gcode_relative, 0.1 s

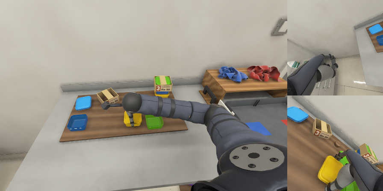R 526 -256 50, 1 -4 -100, 86 -51 3, 88, tips 15 -5 124, 23 99 126, 6 97 125, -10 43 56, -22 41 51. L 529 333 276, -3 0 -100, -100 -2 3, 0, tips 33 -78 95, 28 -110 122, 5 -40 64, -10 -37 59, -22 -38 55. Base. Head -34 40. Camera 120 -48 562, 63 -43 -64, -56 -83 0

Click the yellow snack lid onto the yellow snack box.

T1 G91 G1 X0.0 Y0.0 Z0.0 A0.0 B0.0 C0.0 S96.0
T1 M100 (thumb) -0.1 -2.4 -0.5
T1 M100 (index) 0.0 1.2 -0.1
T1 M100 (middle) 0.0 3.8 0.0
T1 M100 (ring) 0.1 -1.1 1.1
